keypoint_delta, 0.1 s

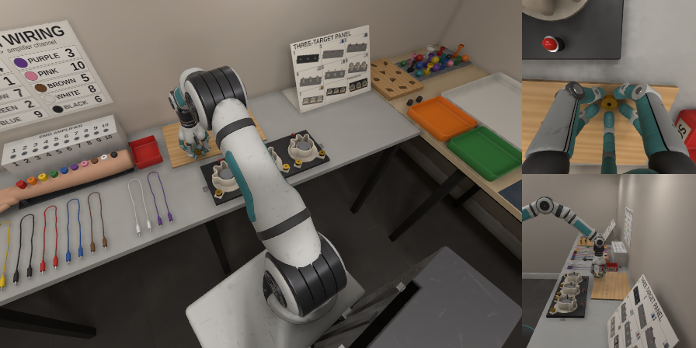R -255 785 695, 0 100 0, -88 0 48, 33, tips 0 -24 146, 23 -8 146, 15 20 146, -14 19 146, -24 -7 146. Base. Head -37 54. Camera 816, 0 81 59, 100 0 0

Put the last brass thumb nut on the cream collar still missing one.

R500503500496500502504500498i500500500m500500500r500499499l500500500 E501500
